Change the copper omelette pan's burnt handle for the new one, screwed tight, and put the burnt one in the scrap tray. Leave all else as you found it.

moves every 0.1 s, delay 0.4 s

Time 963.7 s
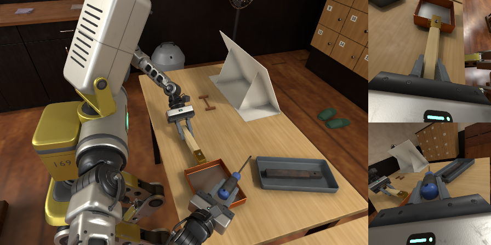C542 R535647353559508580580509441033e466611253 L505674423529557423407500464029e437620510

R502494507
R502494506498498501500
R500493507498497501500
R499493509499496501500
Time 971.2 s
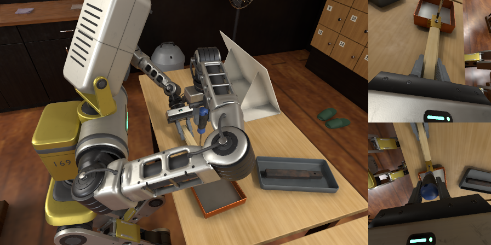C542 R516627397500600500593500536033e522585327 L505674423529557423407500464029e437620510

R500501500
R500501500
R500502500
R500502500
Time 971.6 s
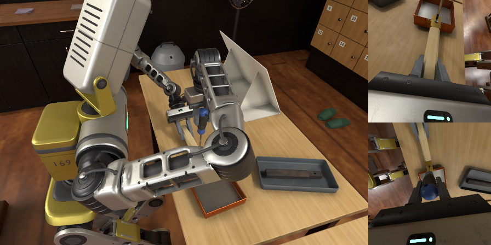C542 R516628397500600500593500536033e522585326 L505674423529557423407500464029e437620510

R500502500
hold
hold
hold
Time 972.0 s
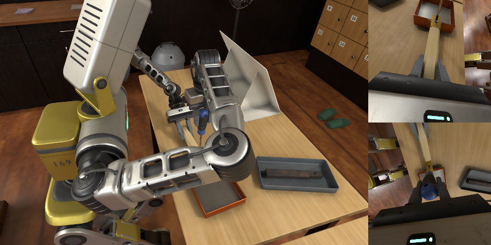C542 R516629397500600500593500536033e522586326 L505674423529557423407500464029e437620510

R500502500
R500500500500500500500
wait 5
R500501500
hold
R500502500
hold
hold
hold
R500502501
hold
hold
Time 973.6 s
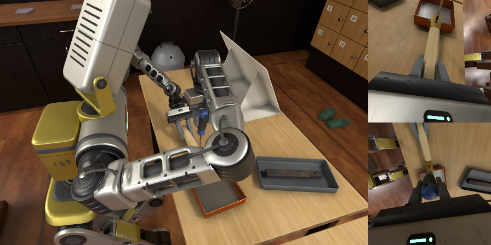C542 R516629397500600500593500536033e522586327 L505674423530557423407500464029e437620510

R500501500
hold
R500502499
hold
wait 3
